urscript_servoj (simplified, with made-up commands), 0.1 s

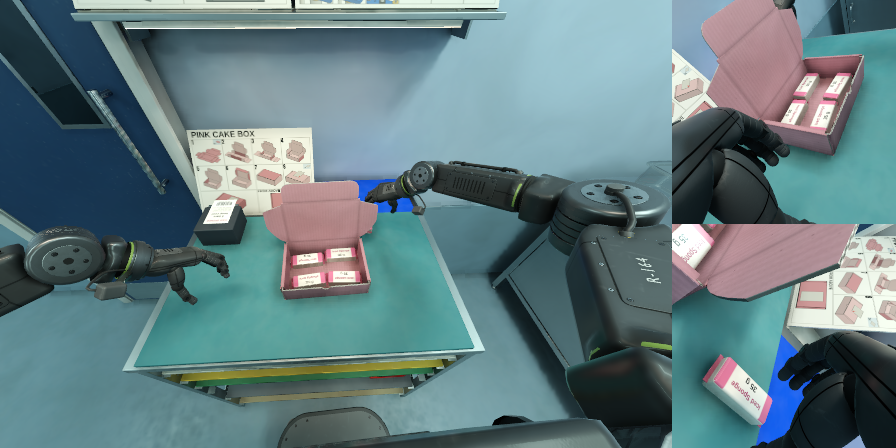R joints 90 42 -108 74 112 -34 -56, 647 -197 970, 30 -12 -95, 34 94 -1, 58, tips 13 4 105, 18 74 105, 4 75 106, -10 75 102, -23 76 91. L joints 107 87 -115 130 103 -46 1, 379 228 1040, -20 -23 -95, -76 65 0, 58, tips 12 -4 104, 18 -74 105, 4 -75 105, -10 -75 102, -23 -76 91. Torso joints 780. Base. Head -5 46. Camera 134 -7 1451, 69 -6 -72, -9 -100 0
right: servoj([1.5645, 0.7271, -1.8842, 1.2922, 1.9589, -0.5974, -0.9736])
right: rq_move(72)
right: set_thumb([0.013, 0.004, 0.105])
right: set_index([0.018, 0.074, 0.105])
right: set_middle([0.004, 0.075, 0.106])
right: set_ring([-0.010, 0.075, 0.102])
right: set_little([-0.023, 0.076, 0.091])
left: servoj([1.8738, 1.5259, -2.0085, 2.2723, 1.7973, -0.8032, 0.0124])
left: rq_move(71)
left: set_thumb([0.012, -0.004, 0.104])
left: set_index([0.018, -0.074, 0.105])
left: set_middle([0.004, -0.075, 0.105])
left: set_ring([-0.010, -0.075, 0.102])
left: set_little([-0.023, -0.076, 0.091])
set_torso([0.780])
set_base([0.000, 0.000, 0.0000])
set_head([-0.0887, 0.8038])

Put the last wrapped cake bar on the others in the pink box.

right: servoj([1.4707, 0.6055, -1.7730, 1.1159, 2.0494, -0.6640, -1.2079])
left: servoj([1.8742, 1.5279, -2.0083, 2.2749, 1.7974, -0.8037, 0.0131])
left: set_index([0.018, -0.075, 0.105])
left: set_middle([0.003, -0.075, 0.105])
left: set_little([-0.023, -0.076, 0.092])
set_base([0.000, 0.000, 0.0001])
set_head([-0.0917, 0.8029])
